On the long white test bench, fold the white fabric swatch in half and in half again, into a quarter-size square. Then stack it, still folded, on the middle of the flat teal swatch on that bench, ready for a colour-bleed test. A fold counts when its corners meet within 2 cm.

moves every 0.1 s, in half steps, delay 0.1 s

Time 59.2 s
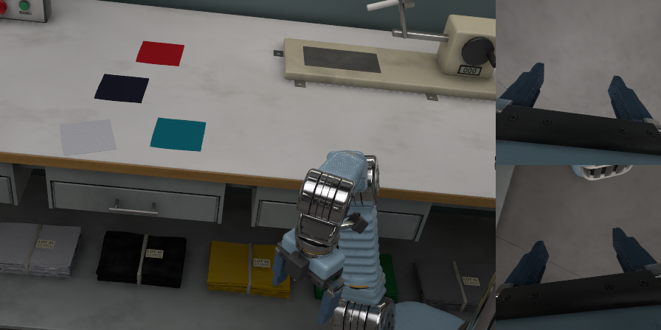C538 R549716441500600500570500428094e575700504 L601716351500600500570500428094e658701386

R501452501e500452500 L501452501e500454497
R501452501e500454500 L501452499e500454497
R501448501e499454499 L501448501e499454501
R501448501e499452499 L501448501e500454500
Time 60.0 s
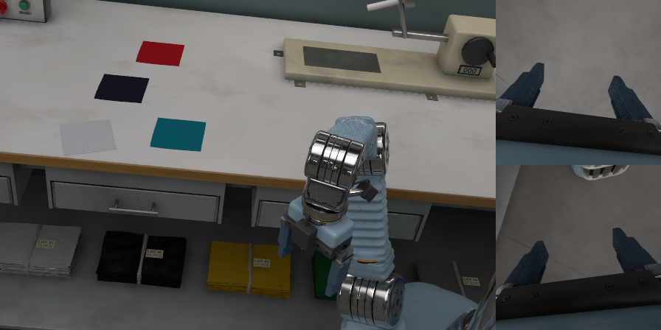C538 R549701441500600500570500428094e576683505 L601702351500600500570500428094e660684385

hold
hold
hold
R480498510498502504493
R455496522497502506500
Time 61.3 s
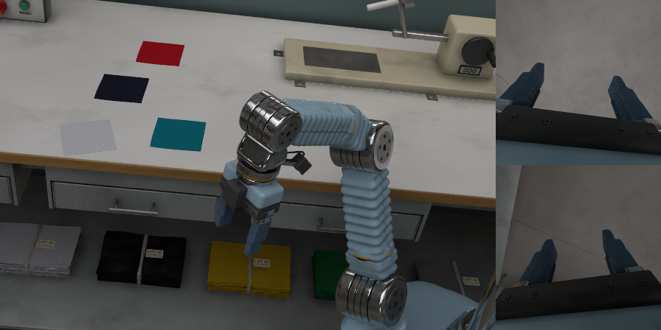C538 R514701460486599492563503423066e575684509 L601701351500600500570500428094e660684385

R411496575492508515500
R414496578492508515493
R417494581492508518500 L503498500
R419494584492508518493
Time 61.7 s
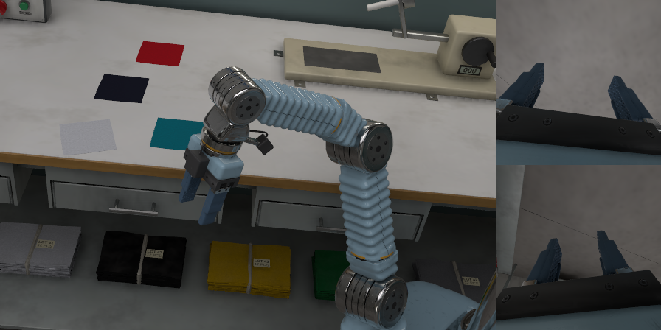C538 R496701475476596487559504419052e574684509 L601701351500600500570500428094e660684385

R423496585492510518500
R425496590491510517493
R430496593492510518500
R434496594492510518493
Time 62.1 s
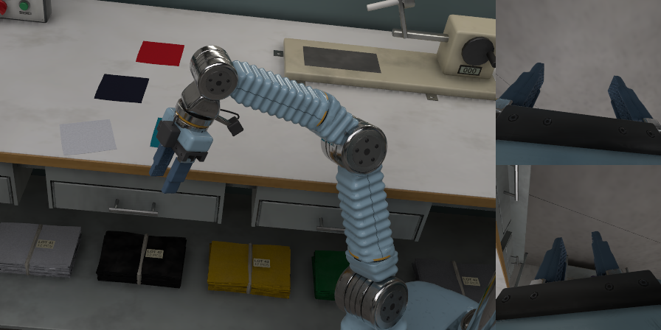C538 R481700492465592483553505415038e570685508 L601702351500600500570500428094e660684385

R438496599491510519500
R442496600491510519497
R448496604489510521500
R453496607489512521500
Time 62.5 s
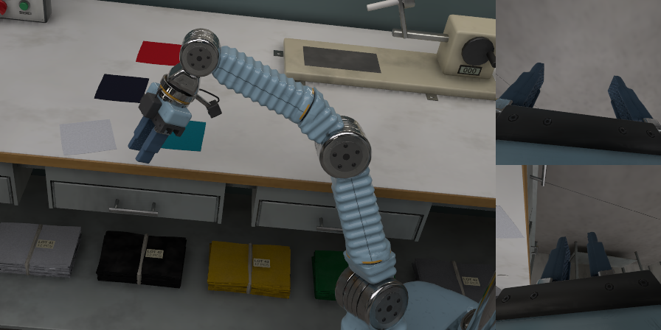C538 R467701513452585479546505412028e564687508 L601702351500600500570500428094e660684385

R460496611488512522500
R469496609488512522500
R480498607489514524500
R492498602489514524500
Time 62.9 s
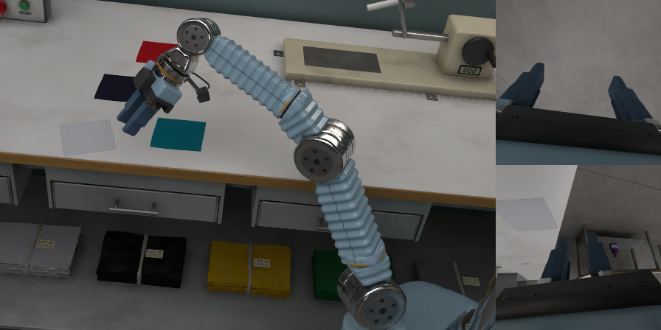C538 R460701535439576477538503408028e558691510 L601702351500600500570500428094e660684385

R504498588488512522500
R512498576489512521500
R518498556491510517500
R522496542494508514500
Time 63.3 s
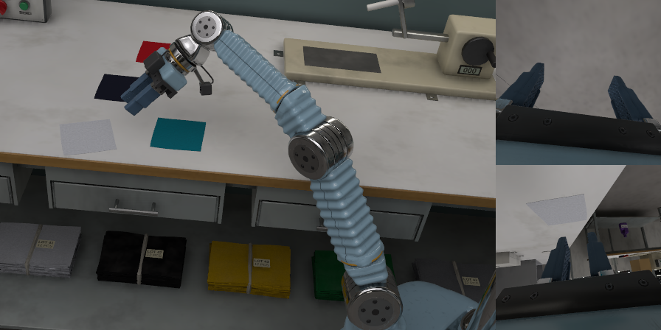C538 R461701549428566477531501405028e560691514 L601701351500600500570500428094e660684385

R516496526495506510500
hold
hold
hold
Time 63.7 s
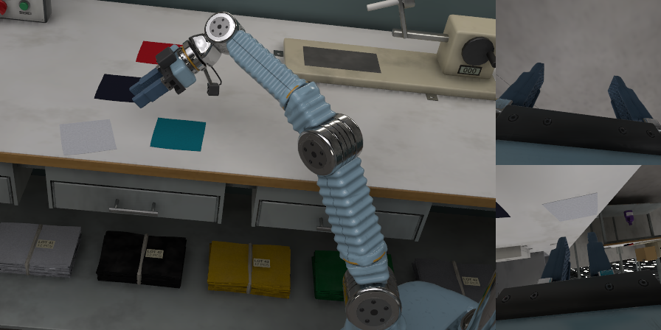C538 R463701554424561477528500404028e562690514 L601702351500600500570500428094e660684385

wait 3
R504494499
R504492499
hold
R503496500
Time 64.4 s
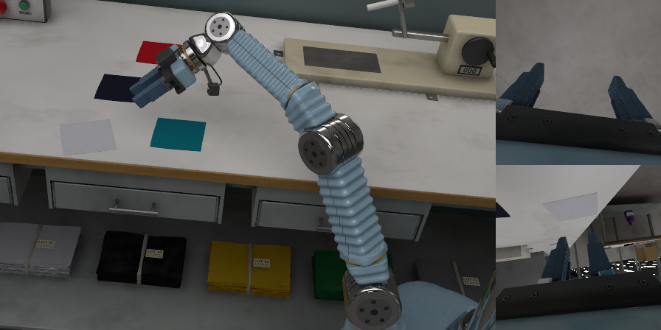C538 R464701554424561477528500404028e563690514 L601702351500600500570500428094e660684385

hold
hold
R483506496
R462518494
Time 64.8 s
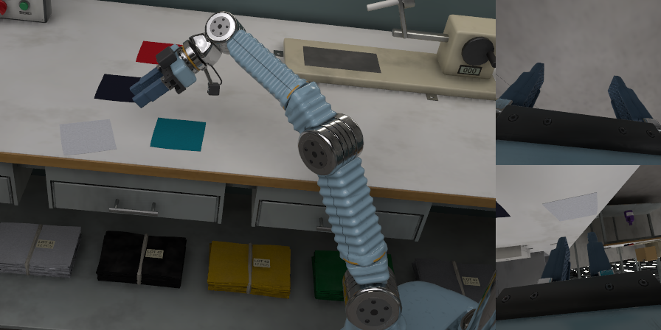C538 R463701554424561477528500404028e562690514 L601702351500600500570500428094e660684385

R440534490
R430538488
R427542488
R427544488
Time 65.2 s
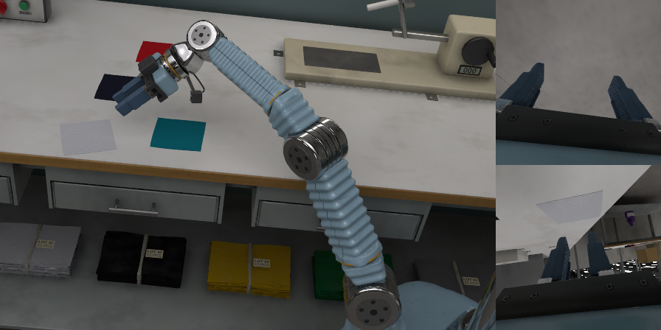C538 R451708551425562477529500404028e551696514 L601702351500600500570500428094e660684385

R435544488
R447540492
R462534494
R472530496
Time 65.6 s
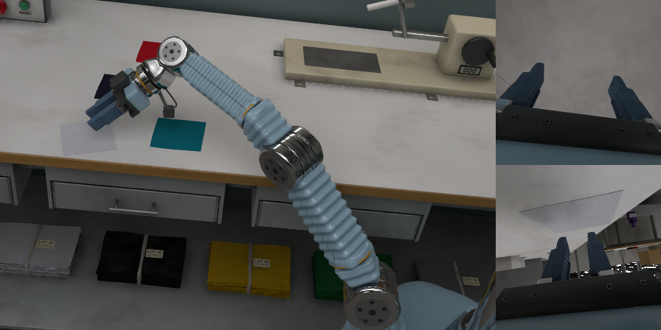C538 R437718549425562477528500404028e543702515 L601702351500600500570500428094e660684385

R483526496500502500500
R490520498
R499510499
hold
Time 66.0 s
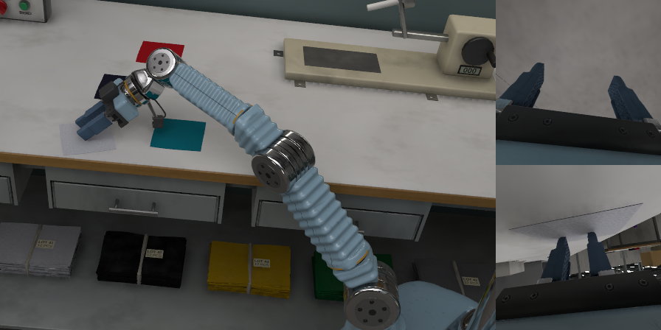C538 R435722549424561478528500404028e542703514 L601701351500600500570500428094e660684385

R500508500500500500493
hold
R500508500500500497493
hold
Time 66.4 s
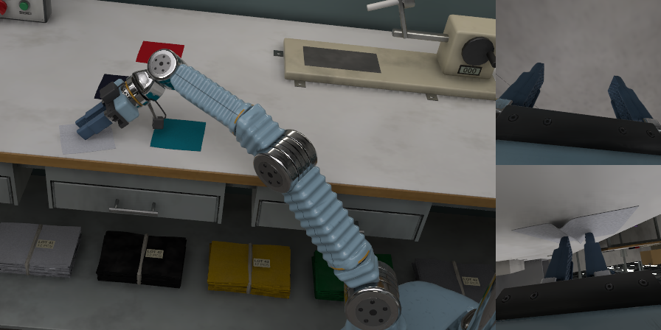C538 R435722549423560478528500404017e542703514 L601702351500600500570500428094e660684385

R500508500500500497495
hold
R500508500500500497495
hold
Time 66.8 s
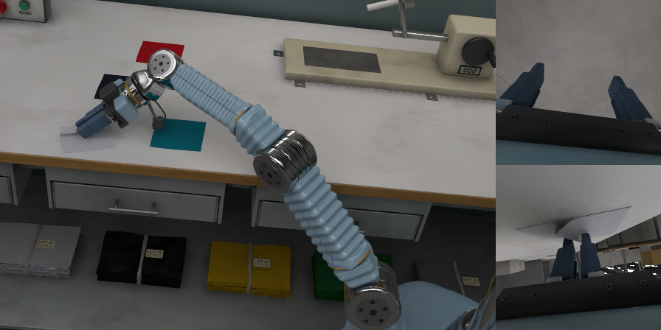C538 R435722549423561478527500404006e542703514 L601702351500600500570500428094e660684385

R500508500500498497497
hold
hold
hold
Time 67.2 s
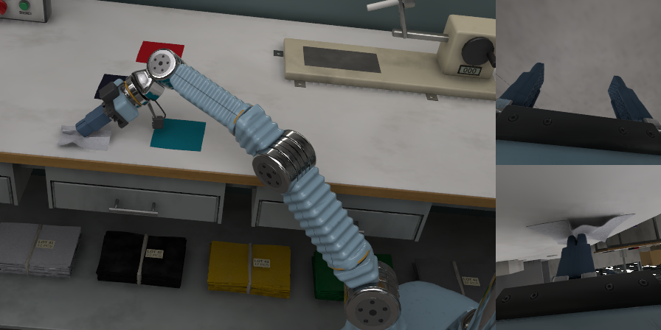C538 R435722549424561478528500404002e542703514 L601702351500600500570500428094e660684385

hold
R500508500500500497504
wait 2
R508488500501506499500
R518468502504514499500
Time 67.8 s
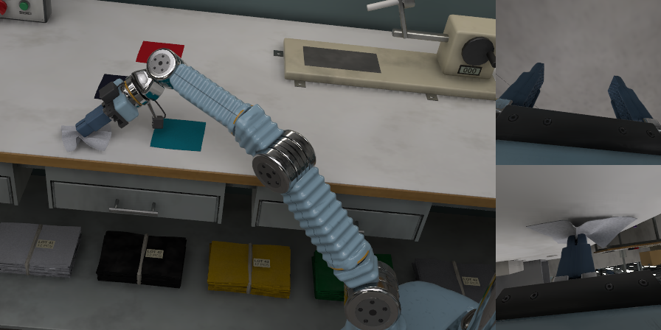C538 R435722549424561479527500404002e542702514 L601702351500600500570500428094e660684385

R537442515508522500500
R558428531513526502500
R574434549514528501500
R583450562514528501500
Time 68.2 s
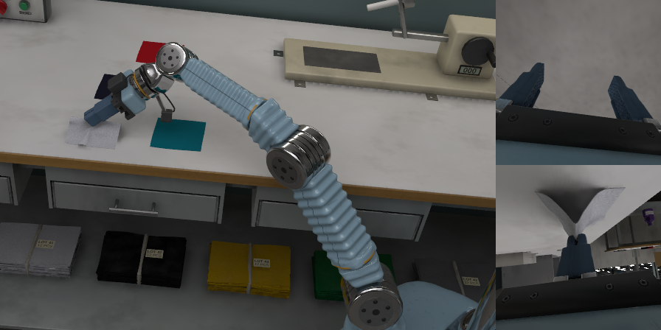C538 R443712552421561493513506401002e554693511 L601701351500600500570500428094e660684385

R590464570511526501500
R596474570510522502500
R599484567508520500500
R600488563510520499500
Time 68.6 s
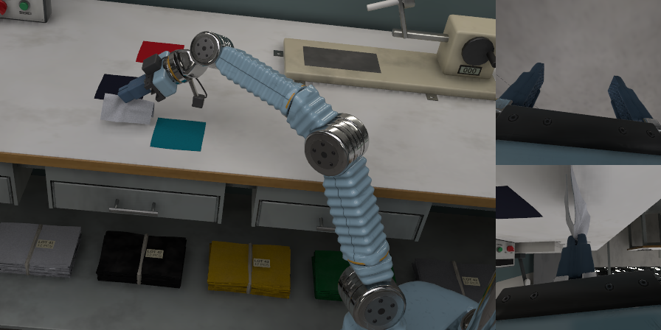C538 R460706566421560511497514401002e572686514 L601701351500600500570500428094e660684385

R605492559510520499500
R608496554508518500500
R611498548508518500500
R611500543508518500500
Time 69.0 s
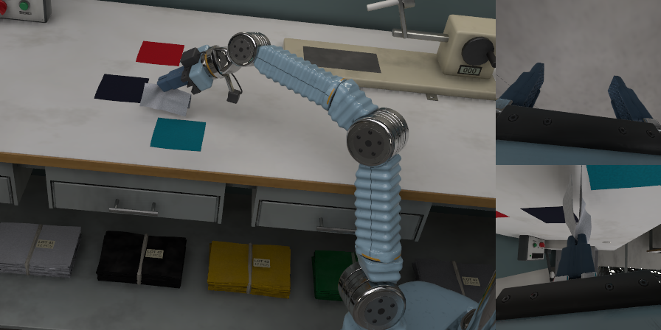C538 R481705578423559525484520403002e592684516 L601701351500600500570500428094e660684385

R613502536508520500500
R612504528508520500500
R609506520508520500500
R600506509507520499500
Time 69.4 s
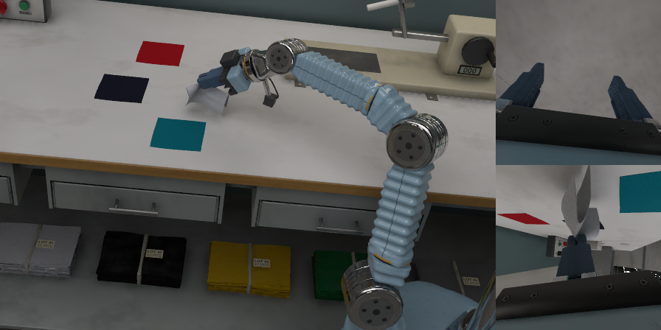C538 R503706585427556539471526408002e609683510 L601701351500600500570500428094e660684385

R587508497507520499500
R570508488507518499500
R540506491506512500500
R516502497
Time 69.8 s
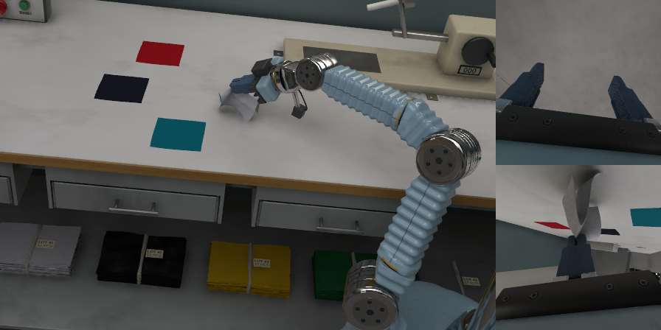C538 R519708584433553552459531414002e617682500 L601702351500600500570500428094e660684385

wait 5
R501498501
hold
hold
hold
